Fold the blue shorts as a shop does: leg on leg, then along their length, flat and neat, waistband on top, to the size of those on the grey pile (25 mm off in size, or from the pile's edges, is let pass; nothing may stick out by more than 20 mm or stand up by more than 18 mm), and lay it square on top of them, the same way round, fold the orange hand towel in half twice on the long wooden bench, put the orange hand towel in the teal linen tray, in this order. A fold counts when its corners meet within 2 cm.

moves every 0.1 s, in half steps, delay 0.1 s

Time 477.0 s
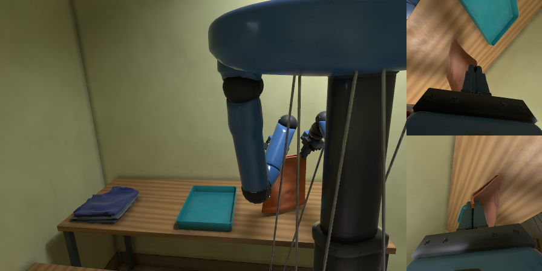C514 R617607549478587545534550420007e634599454 L571604528481586547465450579005e539597450

hold
hold
hold
hold
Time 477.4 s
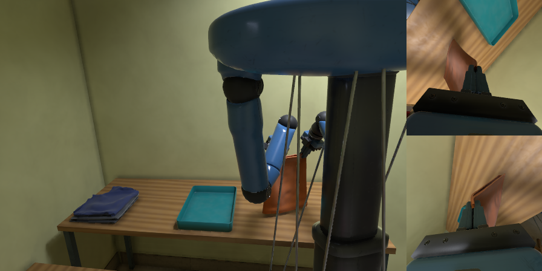C514 R617607549478587545534550420007e634599454 L571604528481586547465450579005e539597450

hold
hold
hold
hold
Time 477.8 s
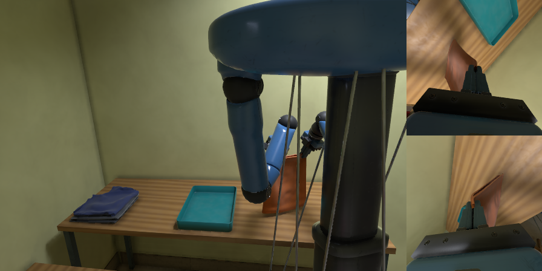C514 R617607549478587545534550420007e634599454 L571604528481586547465450579005e539597450

hold
hold
hold
hold
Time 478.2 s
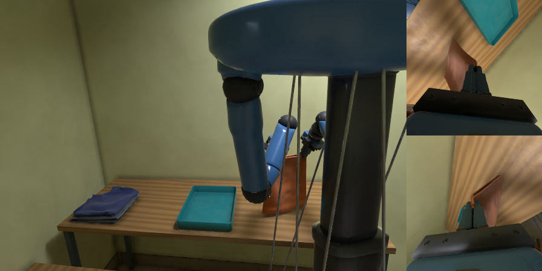C514 R617607549478587545534550420007e634599454 L571604528481586547465450579005e539597450

hold
hold
hold
hold
